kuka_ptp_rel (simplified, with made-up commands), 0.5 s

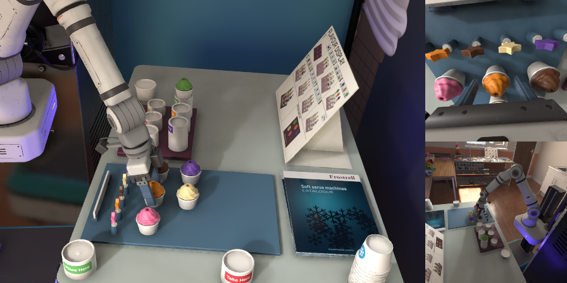R joints 42 33 111 20 26 -52, 487 -341 47, 26 -3 -97, 14 99 1, 74. Torso joints 501. Camera 495 -1275 853, 11 81 -57, 99 -10 6

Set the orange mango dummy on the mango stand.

PTP_REL {A1 0.05, A2 0.44, A3 0.07, A4 0.41, A5 -0.45, A6 -0.48}
GRIP(47.5)
